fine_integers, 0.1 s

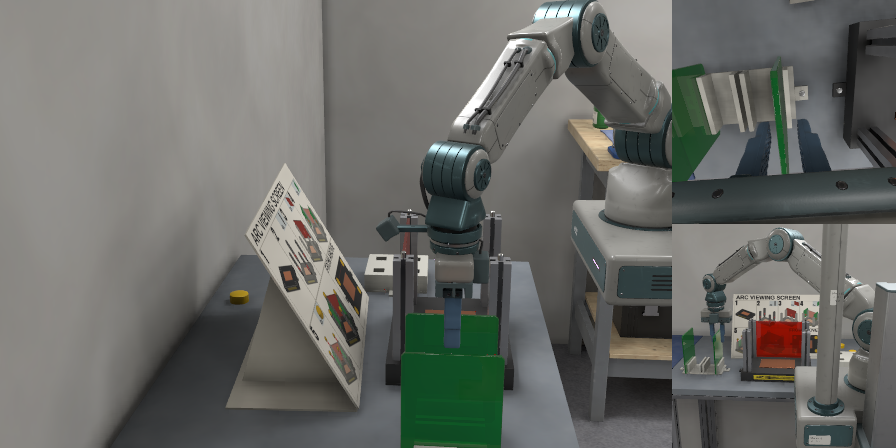R 440 521 137, 0 0 -100, -3 -100 0, 26. Base. Camera 495 1586 619, 9 -95 -30, -100 -9 -2
43951,52150,13658,31365,-505,2,2563,0,0,0

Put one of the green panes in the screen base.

43868,52224,13636,31368,-502,4,1763,6,0,0
